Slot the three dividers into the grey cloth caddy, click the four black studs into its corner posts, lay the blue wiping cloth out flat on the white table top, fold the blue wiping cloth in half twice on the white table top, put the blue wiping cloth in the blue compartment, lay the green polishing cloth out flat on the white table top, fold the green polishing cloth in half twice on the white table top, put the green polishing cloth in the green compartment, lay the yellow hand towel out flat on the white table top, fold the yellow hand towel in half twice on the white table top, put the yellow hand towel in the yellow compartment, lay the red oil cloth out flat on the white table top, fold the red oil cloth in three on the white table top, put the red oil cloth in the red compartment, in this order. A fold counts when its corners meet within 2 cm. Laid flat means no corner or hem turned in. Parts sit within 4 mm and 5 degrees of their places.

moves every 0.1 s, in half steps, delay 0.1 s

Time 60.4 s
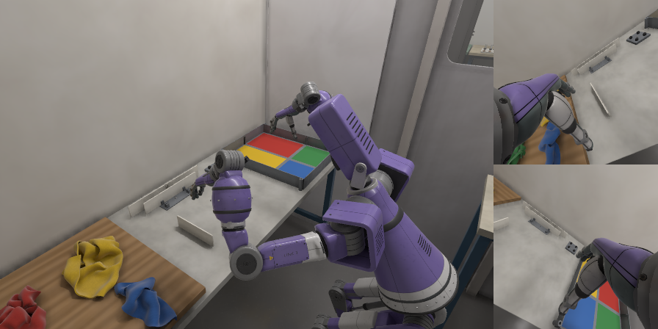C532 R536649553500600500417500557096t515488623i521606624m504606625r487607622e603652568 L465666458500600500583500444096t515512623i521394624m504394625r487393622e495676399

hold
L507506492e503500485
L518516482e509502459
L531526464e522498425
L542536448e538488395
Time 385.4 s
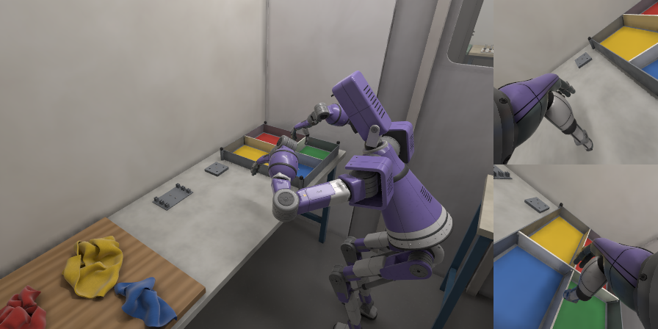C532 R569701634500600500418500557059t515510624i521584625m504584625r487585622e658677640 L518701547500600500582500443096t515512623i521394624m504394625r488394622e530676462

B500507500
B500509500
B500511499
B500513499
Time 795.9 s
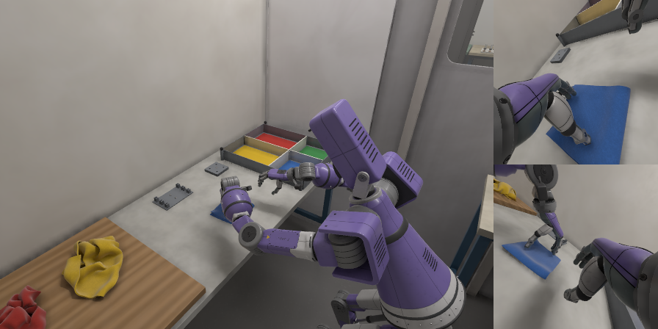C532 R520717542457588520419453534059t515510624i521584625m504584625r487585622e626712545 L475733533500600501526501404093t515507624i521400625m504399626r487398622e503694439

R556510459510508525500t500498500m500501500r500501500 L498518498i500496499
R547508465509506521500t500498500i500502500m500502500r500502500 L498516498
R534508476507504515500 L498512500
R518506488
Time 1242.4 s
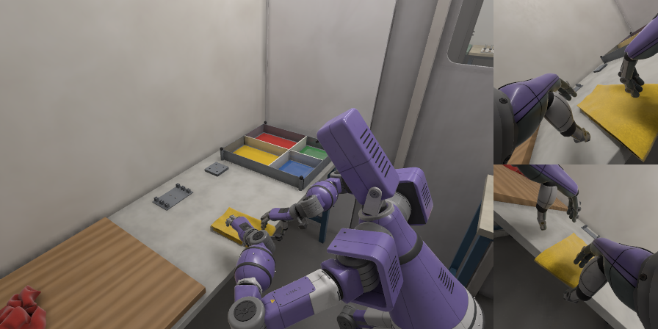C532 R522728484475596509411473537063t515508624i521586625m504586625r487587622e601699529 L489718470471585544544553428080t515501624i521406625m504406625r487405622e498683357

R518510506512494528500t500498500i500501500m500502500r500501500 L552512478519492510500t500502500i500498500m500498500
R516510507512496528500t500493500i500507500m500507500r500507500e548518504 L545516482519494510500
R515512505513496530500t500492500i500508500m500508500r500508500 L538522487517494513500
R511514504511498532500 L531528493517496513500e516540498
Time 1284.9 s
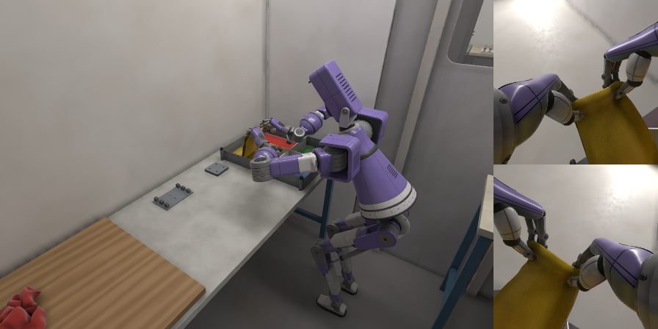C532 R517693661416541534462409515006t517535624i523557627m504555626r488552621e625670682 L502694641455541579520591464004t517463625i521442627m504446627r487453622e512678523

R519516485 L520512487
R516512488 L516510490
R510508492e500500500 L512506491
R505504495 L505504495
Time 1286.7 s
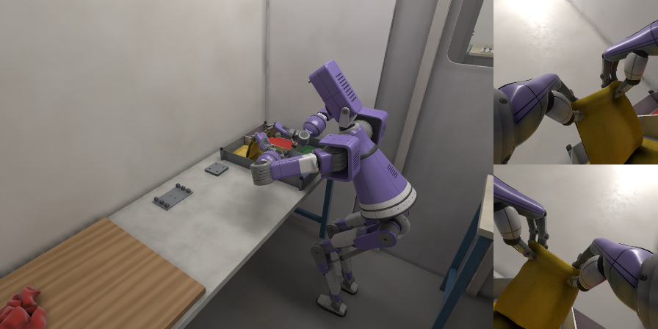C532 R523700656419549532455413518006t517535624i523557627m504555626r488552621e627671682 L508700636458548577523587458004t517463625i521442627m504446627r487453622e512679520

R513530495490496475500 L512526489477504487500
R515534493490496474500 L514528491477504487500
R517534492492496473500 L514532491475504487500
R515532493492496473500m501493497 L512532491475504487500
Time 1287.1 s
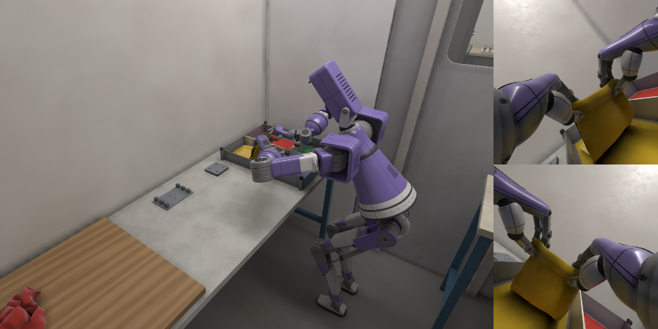C532 R526708654428565525439424522006t517535625i523556627m504555626r488552621e629668683 L512707634465565568530576443004t518464625i521442627m504446626r487453622e512674518

R511530493490496472500e500474498 L510532492475504487500e498468509
R509530494490498472500 L511532493473504488500
R509530496492498473500 L511530493473504488500
R509526496493498477500 L509526494477502491500
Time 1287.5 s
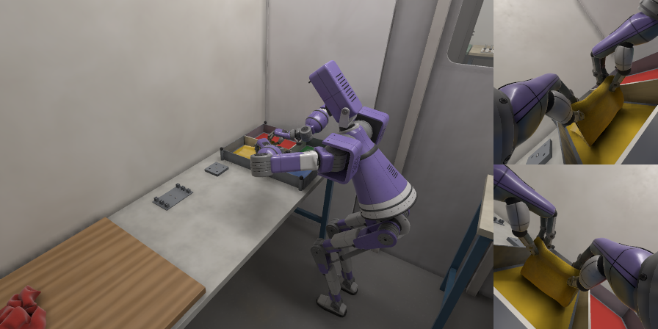C532 R529715652442579518425439525006t517534625i523555627m504554626r488551621e629664683 L515715632474579555534561429004t518464625i521443627m504447626r487453622e511668520

R505514497494498483500 L505516497484502493500
R504508499 L502508498
hold
R500500502
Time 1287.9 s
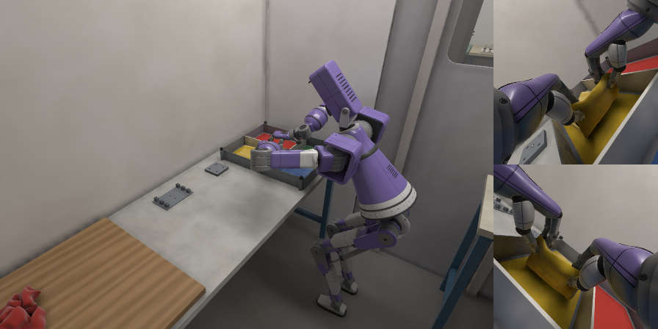C532 R531719651452587514417450526006t518533625i523555627m504553626r488551621e629661683 L517719631479586546536550421004t518465625i521443627m504447626r487453622e511665522

hold
R500500502500500498500 L498500500498500500500
R500504500499500494500 L500504498493500497500
R502506500498498490500 L501508496489500496500
R503510497496498482500e489474496 L503512495484500493500
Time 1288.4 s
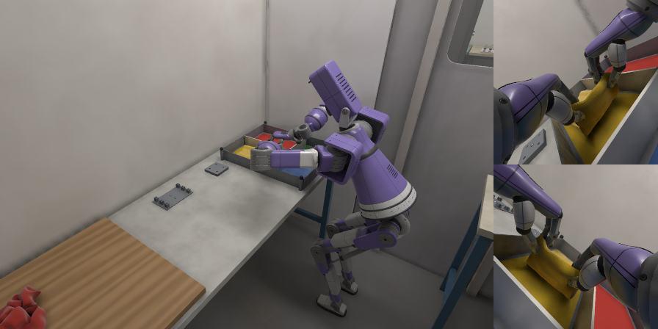C532 R531720651454588513416452526006t518533625i523555627m504553626r488551621e628661682 L517720631480588544536548420004t518465625i521443627m504448626r487453622e511664523

R507514496495498477500 L503514497479502490500
R507518496494498475500 L505516497477502491500
R507520494492498475500 L509520494475502491500
R507518494492498475500 L509520494475502491500
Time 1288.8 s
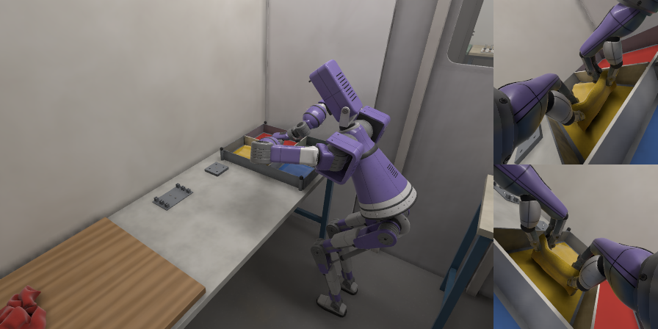C532 R533723649467594509410466526006t518533625i523554626m504553625r488551621e626655681 L519723629487594532538534414004t518465625i521443627m504448625r487453622e511657527

R507516496494500475500 L509520494475502491500
R507514496495500479500e484486491 L505516495480500492500
R505512497497500484500 L503510495484500493500
L502506498i499516494
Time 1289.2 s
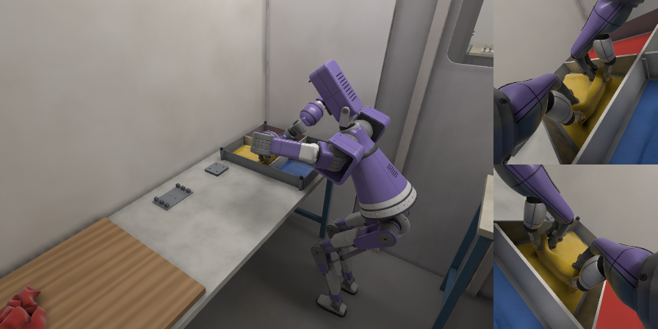C532 R535727648484599504405483527006t518533625i523554626m504553625r488551621e622651679 L521727628493598516539517409004t518465625i521443627m504448625r487453622e513651533

L500502498
L500502498498500500500
hold
hold
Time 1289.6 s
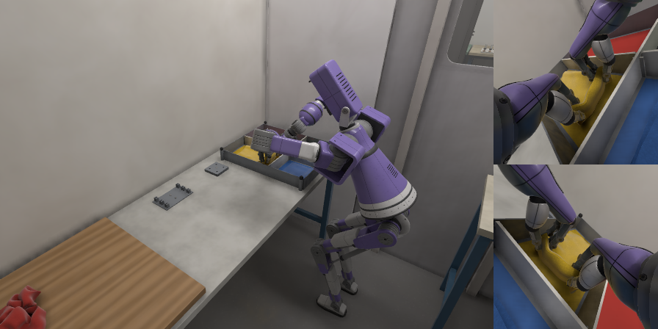C532 R535728647487599503405487527006t517533625i522554626m504553625r488551621e621651679 L521728628495599512539513409004t519465625i522444627m504448625r487453622e513649535

hold
Rt499516495i498492497m500499499r500503500 Lt497485495i498510496m500501499r500496500
Rt498505498i498503499m500506500r499509501 Lt497496498i498499498m500493500r500489501
Rt498498499i499510499m500511500r500509500 Lt496504499i499492499m500488500r500485500
Rt498497499i499510499m500510500r500510500 Lt496506499i499493499m500488501r500490500
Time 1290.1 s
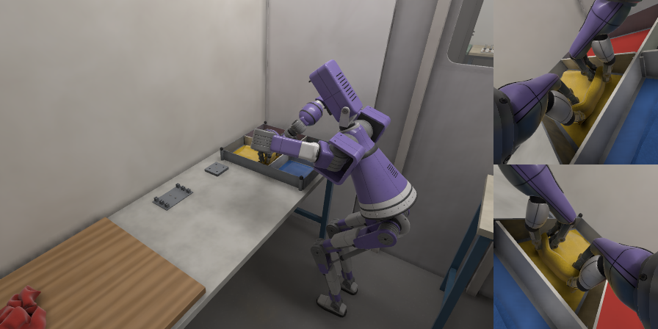C532 R535728647487599503405487527009t517533625i521557626m504557625r488557621e621651679 L521728627495599512539513409008t519466625i521440627m504445625r487446622e513649535

Rt498496499i500508499m500508500 Lt496506499i500495498m500491500r500492499
Ri500503500m500502500 Lm500497500
Rt499499500 L500500500t500501500i500500499r500497500
Ri500499500 Lt501498500i500498501r500501500
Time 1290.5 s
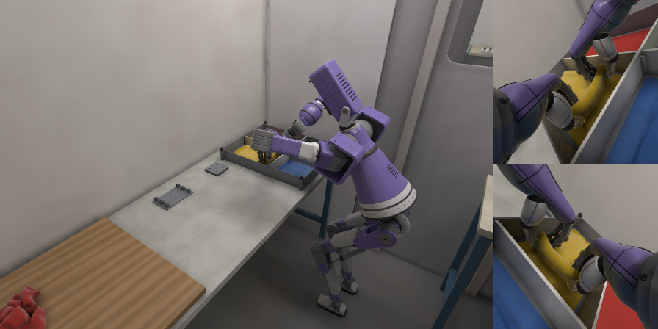C532 R535728648487599503405487527022t515529624i521566625m504565625r488564621e621651679 L521728627495599512539513409022t514472624i521434624m504435625r487435621e513649535

Lt501493499i500501500m500501500r500503500
Rt500501500i500499500 Lt501487497i500505499m500502499
Lt501486496i500507498m500503499
Lt501491497r500501500
Lt501496499i500503500r500501500
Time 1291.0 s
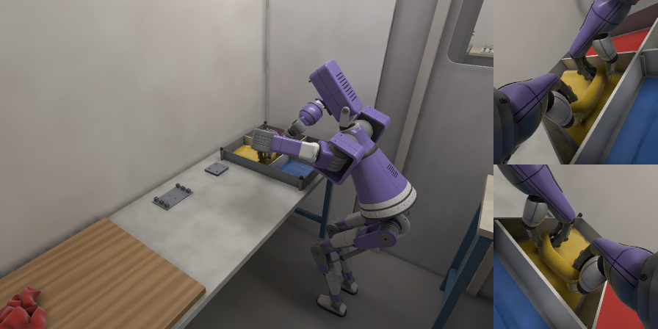C532 R535728647487599503405487527021t515529624i521565625m504565625r488564621e621651679 L521728627495599512539513409010t515462622i521437624m504436624r487438621e513649535

Rt500499500i500501500m500501500r500501500 Lt500499500i500502500
Rt500495500i500504500m500505500r500505500 L500498500t500501500i500501500m500499500
R502498500t500498500i500502500m500502500r500502501 L500496498t500503501r500498500
R504494499t500495500i500505500m500505500r500506500 L502492498t500512502i500494501m500494501r500492500
R503490497t500495500i500506500m500505500r500506500 L502488498t500515502i500491501m500492501r500489500e500500492
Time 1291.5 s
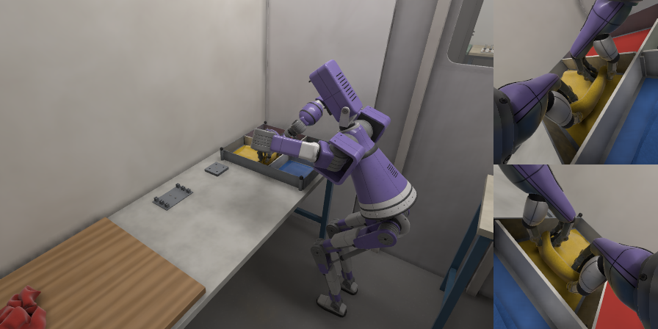C532 R536727647487599503405487527026t515526624i521567625m504568625r488568622e621651679 L521727627495599512539513409013t515464623i521437625m504436624r487438621e513648535

R503486497t500494500m500505500 L504482499t500512501i500493501m500494501r500493500
R503480497i500504500m500505500r500504500 L503476497i500496500m500496500r500495500
R503476497500498498500t500496500i500503500r500503500 L503472497t500503500i500498500m500498500
R503474497t500498500 L503476495t500503500i500497500m500496500r500496500e501494487
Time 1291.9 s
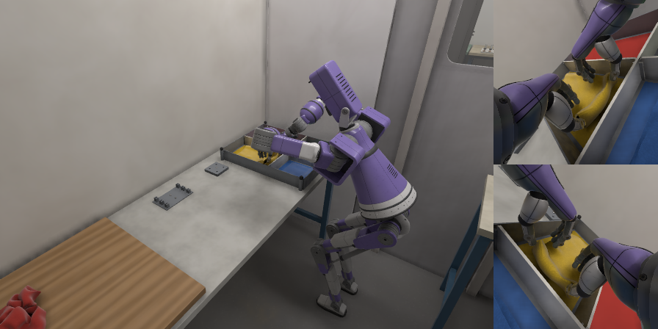C532 R536724647487599503405487527039t515520624i521574625m504574625r488574621e623649679 L522723627495599512539513409034t515478624i521429626m504429625r487428621e514647533

R502470498500500500500t500495500i500504500m500504500r500504500 L503474495t500504500i500496500m500496500r500496500
R500466500i500504500m500504500r500504500 L502470498t500507500i500493500m500493500r500493500e502492489
R502462500e515494503 L502464502e501496487
R502462500i500502500r500502500 L502462500
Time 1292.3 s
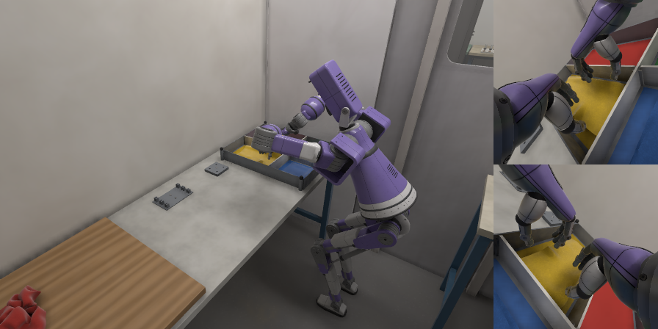C532 R537717646487599503404487526047t515516624i521578625m504578625r488579621e625645678 L523716626495599512539513409045t515483624i521423626m504423625r487422621e514645530

R502466500 L502464500
R500470498 L500468502
R500482498 L500482502
hold
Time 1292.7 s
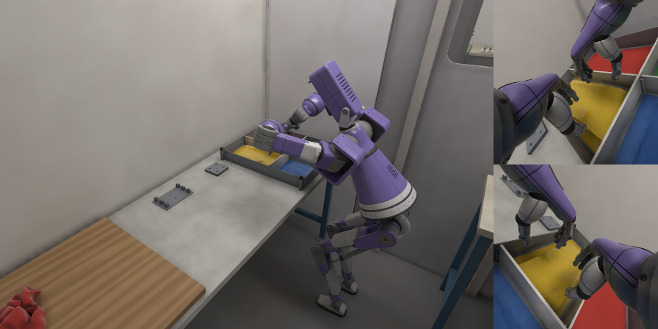C532 R537710646487599503404487526049t515515624i521579625m504579625r488580621e627643678 L523709626495599512539513409050t515485624i521421626m504421625r487420621e515642528

L500500500
hold
R500500500 Li500501500m500501500r500501500
R500496502 L492496493e497508488
R501490504500502502500 L480490482500498500500t500498500e493520471
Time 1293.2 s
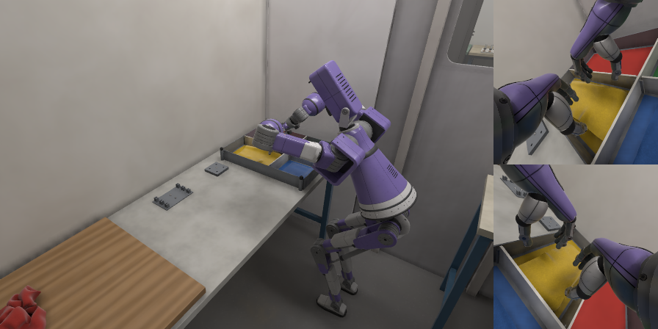C532 R537709646488599503404487526049t515515624i521579625m504579625r488580621e627642678 L523709626495599512538513409049t515486624i521421626m504421625r487421621e515642528

R501482506501504504500 L466484467502494502500t500496500i500502500r500501500
R502476508501504504500e513502503 L457478454502492502500t500491499i500504499m500502499r500502500
R502472508501504504500 L454476449502492502500t500499500i500502500m500501500e506514435
R501472506503506505500 L452474449502492502500t500495500i500504500m500503500r500503500
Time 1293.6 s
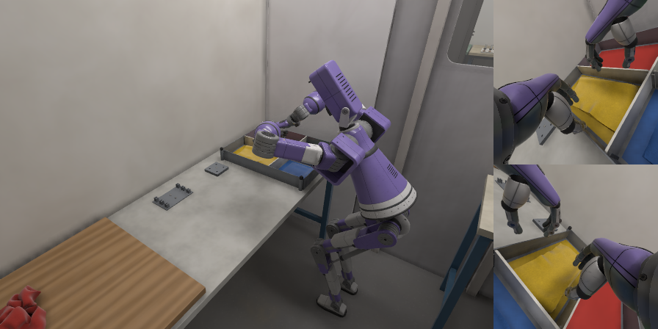C532 R537705648485599504405485529049t515515624i521579625m504579625r488580621e629642678 L515705618494599513542515411042t515480624i521424625m504422625r487422621e515645519

R501472506503506505500e511502504 L449474448502492502500t500502500i500501500
R502472510501506504500e514516507 L445472447502492502500t500497500i500502500m500501500r500503500e513520440
R505472511501506504500 L443470447502492502500t500493499i500504500m500502500
R502470510501504506500 L444472449502492502500t500499500i500501500m500501500r500502500
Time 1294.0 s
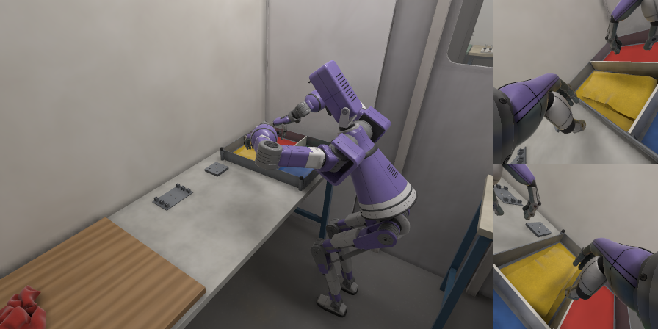C532 R538699650482598506408481533049t515515624i521579625m504579625r488580621e632643679 L503699606492599515548517414039t515479624i521426625m504424625r487425621e517649504

R501470506501504506500 L446472451502492502500t500495499i500504499m500503499
R501470506503506503500 L448470450502492502500t500502500i500501500m500500501r500502500e514524460
R501476506503506503500 L455472455500494502500t500502500i500500501m500502500
R501484504e505506503 L465482465500496502500t500503501i500499501
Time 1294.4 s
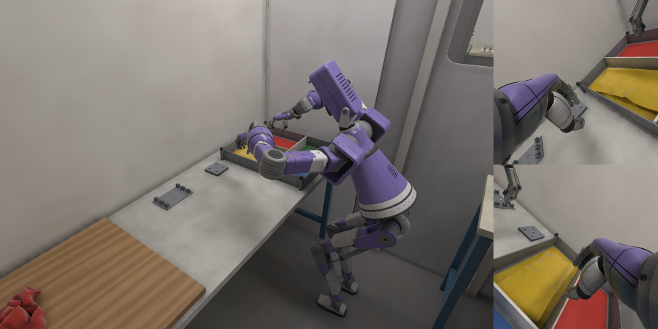C532 R538692651478597508410477536049t515515624i521579625m504579625r488580621e634641679 L492692596490598517552519417033t515476624i521429625m504426625r487427621e521653494

R501492504500502502500 L479488478500496500500i500499500m500502500
R501496504 L494494491500498500500
hold
hold
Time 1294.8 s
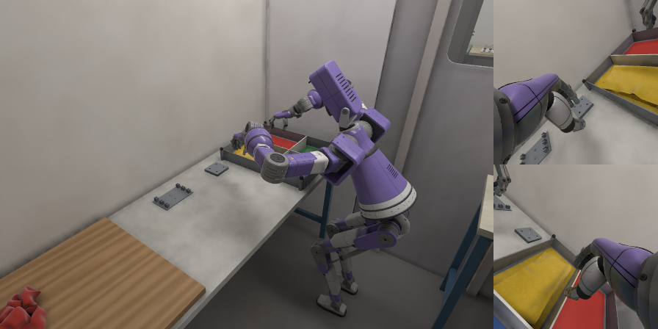C532 R538691652477597509410476537049t515515624i521579625m504579625r488580621e635642680 L488690591489598516554520418035t515478624i521428625m504428625r487428621e522655490

L499502504
L496504519502500502500t500503500i500498500m500498500r500497500
L494508536507498505500
L490514556510496506500t500507500i500493500m500493500r500493500
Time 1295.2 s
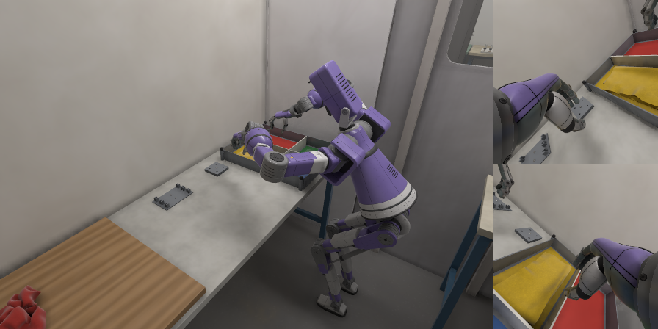C532 R538691652477597509410476537049t515515624i521579625m504579625r488580621e635642680 L488691594488598518554521418037t515479624i521427625m504427625r487426621e522654492

L486518573510496508500t500502500i500498500m500498500r500498500
L483518582512496510500t500506500i500494500m500494500r500494500
L486516583514494509500t500502500i500499500m500499500r500499500e477498562
L488514585515494511500t500507500i500493500m500493500r500493500
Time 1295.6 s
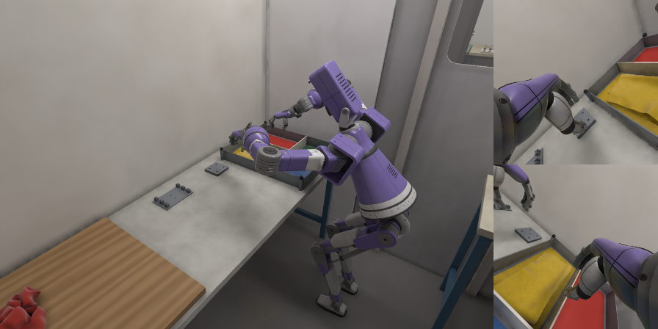C532 R538691652477597509410476537049t515515624i521579625m504579625r488580621e635642679 L484694610482595525555531422048t515485624i521422626m504422626r487421621e517654502

L488514585513496511500t500501500i500499500m500499500r500499500
R500502500 L488518583513496511500t500506500i500494500m500494500r500494500
L485518581515496511500t500502500i500498500m500498500r500499500
L487516581514494509500t500507500i500493500m500493500r500493500
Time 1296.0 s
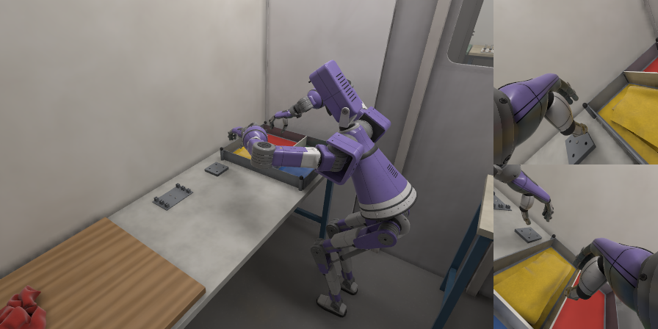C532 R538691652477597509410476537049t515515624i521579625m504579625r488580621e635642679 L481698629474591533554542428057t515489625i521417626m504417626r487416622e512656518

L487512579512494510500t500502500i500498500m500498500r500498500
L485514581513496511500t500507500i500494500m500494500r500493500e499530576
L483518582515496511500t500503500i500498500m500498500r500498500
L484524573512496510500t500508500i500493500m500492500r500493500
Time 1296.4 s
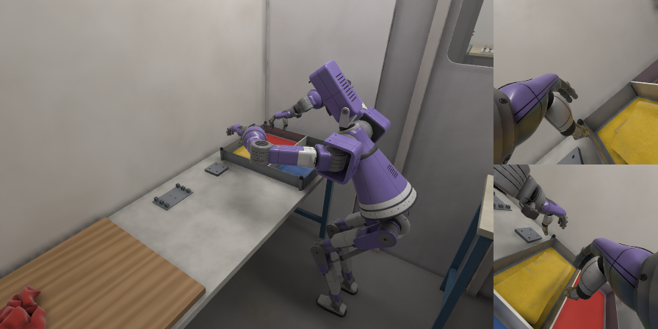C532 R538691652477597509410476537049t515515624i521579625m504579625r488580621e635642680 L478701647466585540553553434068t515495625i521411626m504412626r487411622e511663534

L485532563510496508500t500511500i500489500m500489500r500490500
L487534550t501515499i500488500m500484500r500484500
L488534538t501511498i499492499
L490534529502498502500i500494498e511520532
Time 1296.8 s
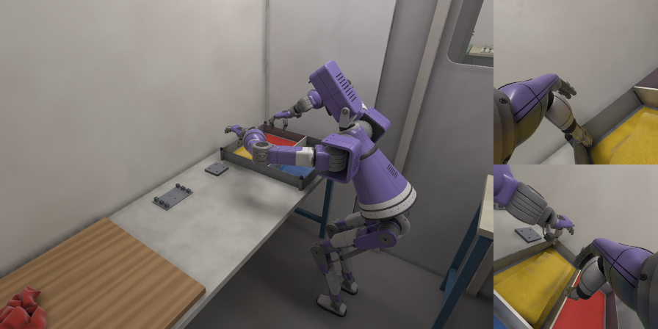C532 R538691652477597509410476537049t515515624i521579625m504579625r488580621e635642679 L475707660462581544552558438096t515509624i521399626m504397626r487397622e513671547

L491534525i500496499
L491536523
L491536523
L493538522
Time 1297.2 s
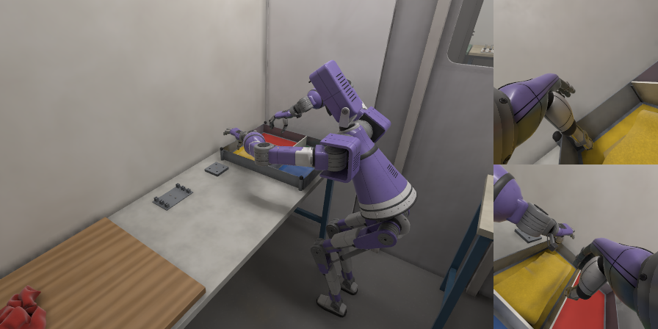C532 R538691652477597509410476537049t515515624i521579625m504579625r488580621e635642679 L473715665462581544553559439096t515512623i521394624m504394626r487393622e515676554

L494536518
L495530513
L496518511
hold
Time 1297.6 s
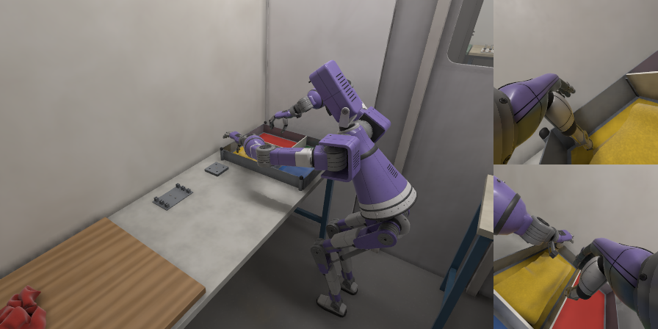C532 R538691652477597509410476537049t515515624i521579625m504579625r488580621e635642680 L471722669462581545553559439096t515512623i521394624m504394626r487393622e518682560

L500502502
hold
hold
L500504500
L498508500
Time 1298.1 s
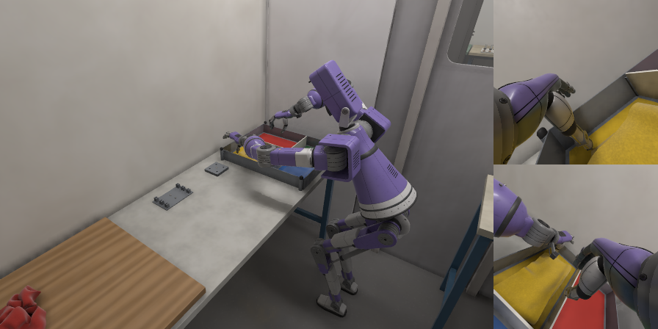C532 R538691652477597509410476537049t515515624i521579625m504579625r488580621e635642680 L471722669461581545553559439096t515512623i521394624m504394626r487393622e519683561

L498512502
L499514504
L499514504
L499512504
